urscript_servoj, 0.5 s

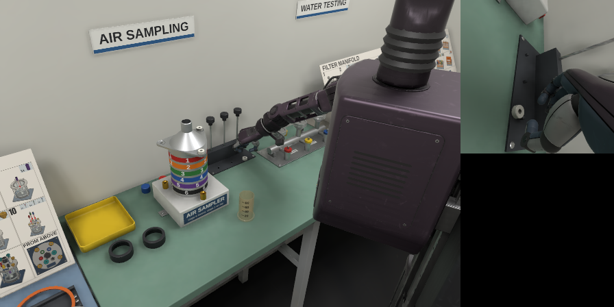R joints 34 62 -63 52 137 -24 -99, 489 -487 811, 24 -25 -94, 81 59 5, 15, tips 14 20 90, 14 58 92, 6 37 62, -8 34 55, -18 33 50. Torso joints 745. Base. Camera 47 478 1487, 39 -75 -54, -88 -47 1
servoj([0.5969, 1.0872, -1.1063, 0.9091, 2.3929, -0.4248, -1.7229])
rq_move(207)
set_thumb([0.014, 0.020, 0.090])
set_index([0.014, 0.058, 0.092])
set_middle([0.006, 0.037, 0.062])
set_ring([-0.008, 0.034, 0.055])
set_little([-0.018, 0.033, 0.050])
set_torso([0.745])
set_base([0.000, 0.000, 0.0000])

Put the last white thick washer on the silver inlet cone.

servoj([0.5707, 1.0069, -1.0455, 0.7916, 2.4115, -0.4613, -1.8131])
set_index([0.014, 0.059, 0.092])
set_base([0.000, 0.000, 0.0001])
